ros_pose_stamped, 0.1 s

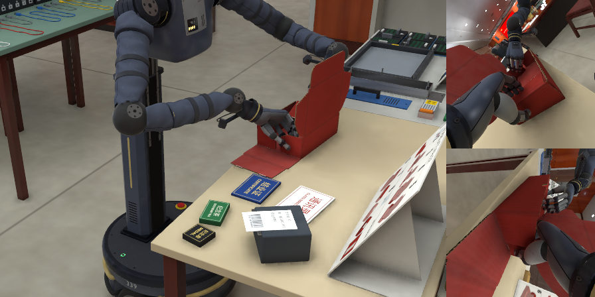R 502 -86 833, 74 -8 -66, 9 100 -3, 0, tips 15 38 124, 21 50 125, 4 50 123, -13 49 121, -28 49 109. L 498 131 862, 14 -33 -93, 11 94 -32, 46, tips 15 -17 124, 21 -78 126, 4 -77 126, -12 -77 122, -27 -79 109. Base. Camera 1098 -1535 1624, -44 77 -46, 87 50 1
right_pose: {position: {x: 0.5019, y: -0.0859, z: 0.8331}, orientation: {x: 0.034, y: 0.911, z: -0.031, w: 0.409}}
right_gripper: {position: 0.0000}
right_thumb: {thumb_x: 0.0154, thumb_y: 0.0379, thumb_z: 0.1241}
right_index: {index_x: 0.0209, index_y: 0.0496, index_z: 0.1254}
right_middle: {middle_x: 0.0041, middle_y: 0.0496, middle_z: 0.1231}
right_ring: {ring_x: -0.0126, ring_y: 0.0490, ring_z: 0.1211}
right_little: {little_x: -0.0276, little_y: 0.0486, little_z: 0.1091}
left_pose: {position: {x: 0.4980, y: 0.1309, z: 0.8616}, orientation: {x: 0.041, y: 0.982, z: -0.166, w: 0.076}}
left_gripper: {position: 0.0457}
left_thumb: {thumb_x: 0.0152, thumb_y: -0.0166, thumb_z: 0.1242}
left_index: {index_x: 0.0215, index_y: -0.0776, index_z: 0.1259}
left_middle: {middle_x: 0.0040, middle_y: -0.0769, middle_z: 0.1255}
left_ring: {ring_x: -0.0122, ring_y: -0.0770, ring_z: 0.1216}
left_little: {little_x: -0.0274, little_y: -0.0793, little_z: 0.1088}
base: {forward: 0.0000, left: 0.0000, turn_left: 0.000}

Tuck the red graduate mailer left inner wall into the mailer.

right_pose: {position: {x: 0.5031, y: -0.0875, z: 0.8298}, orientation: {x: 0.035, y: 0.912, z: -0.034, w: 0.406}}
right_thumb: {thumb_x: 0.0206, thumb_y: 0.0739, thumb_z: 0.1051}
right_index: {index_x: 0.0188, index_y: 0.0298, index_z: 0.1164}
right_middle: {middle_x: 0.0049, middle_y: 0.0405, middle_z: 0.1180}
right_ring: {ring_x: -0.0121, ring_y: 0.0455, ring_z: 0.1194}
right_little: {little_x: -0.0275, little_y: 0.0485, little_z: 0.1090}
left_pose: {position: {x: 0.5057, y: 0.1320, z: 0.8489}, orientation: {x: 0.046, y: 0.991, z: -0.096, w: 0.076}}
left_gripper: {position: 0.0447}
left_thumb: {thumb_x: 0.0152, thumb_y: -0.0167, thumb_z: 0.1242}
left_index: {index_x: 0.0205, index_y: -0.0756, index_z: 0.1249}
left_ring: {ring_x: -0.0122, ring_y: -0.0779, ring_z: 0.1219}
left_little: {little_x: -0.0273, little_y: -0.0794, little_z: 0.1088}
